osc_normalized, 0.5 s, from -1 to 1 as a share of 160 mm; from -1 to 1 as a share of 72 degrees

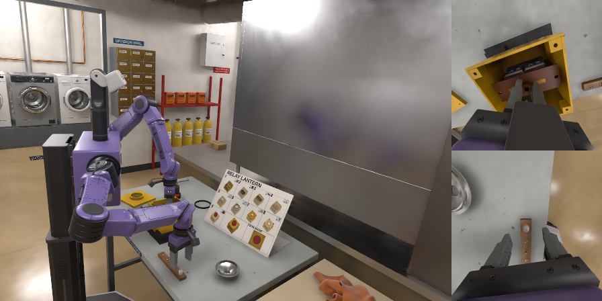R 346 -392 78, 0 1 -100, -86 -51 0, 63. L 351 -31 117, 0 0 -100, -16 -99 0, 21. Base. Camera 148 -1345 809, 33 90 -28, 95 -32 8

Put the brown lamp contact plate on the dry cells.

[0.000, 0.000, 0.000, 0.000, 0.000, 0.000, -0.33, -0.003, 0.001, -0.072, 0.000, 0.000, 0.000, 1.00, 0.000, 0.000, 0.000]
